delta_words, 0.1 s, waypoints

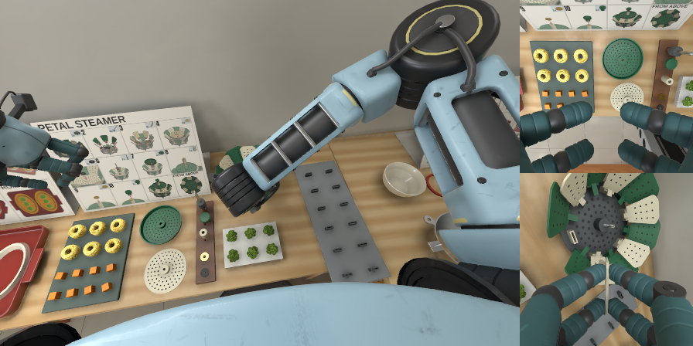R -7 469 274, 12 83 55, 16 -56 81, 0, tips 19 -6 131, 19 8 131, -19 7 130, -19 -7 130. L -365 323 193, 0 100 0, 99 0 15, 20, tips 19 18 109, 19 -18 109, -19 -18 109, -19 18 109. Base. Head -9 57. Camera 644, 0 84 54, 100 0 0

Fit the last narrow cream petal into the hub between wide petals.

R left 8 up 1 near 3 ccw 8 open 1t500506498i500492496m499493496r499507497 L right 1 tipaway 0 open 1t500500500i500500500m500500500r500500500 B500500500 E500500
